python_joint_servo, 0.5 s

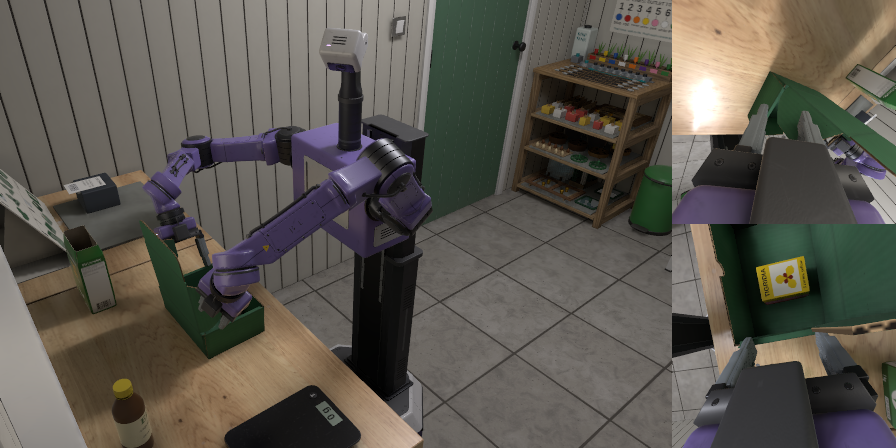R joints 82 45 103 101 -51 -91 -9, 504 -80 85, -1 46 -89, 100 1 -1, 85. L joints 144 22 11 83 30 -75 35, 568 208 165, 2 -53 -85, 36 -79 50, 45. Torso joints 707. Base. Camera 903 1035 904, -53 -67 -52, -79 61 1
right.servo_j([1.424, 0.783, 1.796, 1.761, -0.898, -1.583, -0.164])
right.gripper.move(0.085)
left.servo_j([2.520, 0.380, 0.189, 1.444, 0.528, -1.317, 0.610])
left.gripper.move(0.045)
torso.move(0.707)
base.move(0.000, 0.000, 0.000)

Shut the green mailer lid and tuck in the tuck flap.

right.servo_j([1.414, 0.775, 1.787, 1.752, -0.922, -1.575, -0.171])
right.gripper.move(0.086)
left.servo_j([2.438, 0.434, 0.230, 1.315, 0.781, -1.412, 1.004])
left.gripper.move(0.048)
